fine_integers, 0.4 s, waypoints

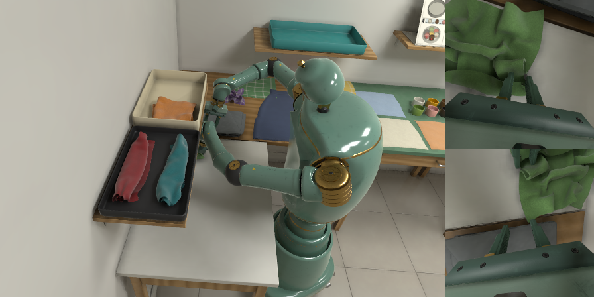R 487 -345 72, 24 21 -95, 96 11 27, 44. L 525 -204 25, 18 -34 -92, -98 -13 -15, 24. Base. Camera 423 851 1028, -1 -74 -68, -100 -4 5
48696,-34523,7224,20014,23130,5002,4413,52492,-20423,2513,21918,-19837,5607,2450,0,0,0

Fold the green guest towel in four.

48639,-34495,7159,20066,23176,4792,4413,52633,-19016,2513,22702,-19581,4797,2449,19,0,0
